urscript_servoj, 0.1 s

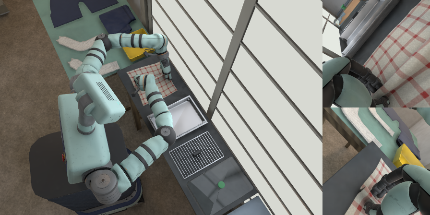R joints 107 0 -78 74 -105 55 159, 361 288 12, 1 1 -100, -18 98 1, 13, tips 14 32 102, 17 50 104, 3 65 105. L joints 43 73 -20 97 133 -89 -30, 513 310 11, 1 -1 -100, -18 98 -1, 11, tips 14 -29 102, 17 -47 104, 4 -59 104. Torso joints 130. Base. Camera 270 -467 1308, 12 42 -90, 96 -28 -1
servoj([1.8671, -0.0068, -1.3657, 1.2841, -1.8388, 0.9664, 2.7799]) # right
rq_move(215) # right
set_thumb([0.014, 0.032, 0.102]) # right
set_index([0.017, 0.050, 0.104]) # right
set_middle([0.003, 0.065, 0.105]) # right
servoj([0.7576, 1.2783, -0.3491, 1.6982, 2.3257, -1.5594, -0.5222]) # left
rq_move(219) # left
set_thumb([0.014, -0.029, 0.102]) # left
set_index([0.017, -0.047, 0.104]) # left
set_middle([0.004, -0.059, 0.104]) # left
set_torso([0.130])
set_base([0.000, 0.000, 0.0000])

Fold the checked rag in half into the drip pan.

servoj([1.8668, -0.0088, -1.3700, 1.2780, -1.8368, 0.9717, 2.7765]) # right
rq_move(230) # right
set_index([0.018, 0.049, 0.104]) # right
set_middle([0.003, 0.058, 0.104]) # right
servoj([0.7562, 1.2772, -0.3514, 1.6953, 2.3236, -1.5617, -0.5244]) # left
rq_move(234) # left
set_thumb([0.014, -0.031, 0.102]) # left
set_index([0.017, -0.045, 0.104]) # left
set_middle([0.004, -0.055, 0.104]) # left
set_base([0.000, 0.000, -0.0001])
